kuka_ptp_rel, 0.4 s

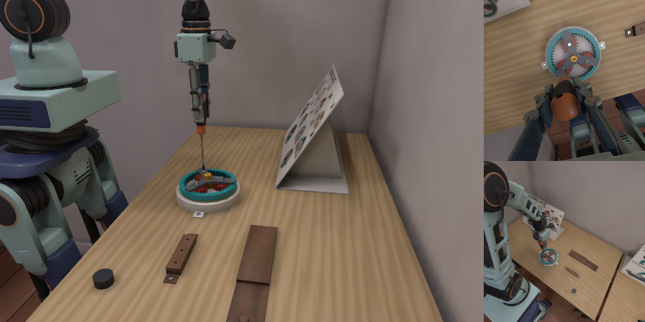R joints -16 15 1 135 0 30 -160, 346 96 220, 0 0 -100, -5 -100 0, 31. Torso joints 450. Base. Camera 600 -701 466, -17 89 -42, 98 19 -1

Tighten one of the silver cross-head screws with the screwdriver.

PTP_REL {A1 0.05, A2 0.68, A3 0.02, A4 0.12, A5 -0.09, A6 -0.81, A7 -0.18}
GRIP(20.1)
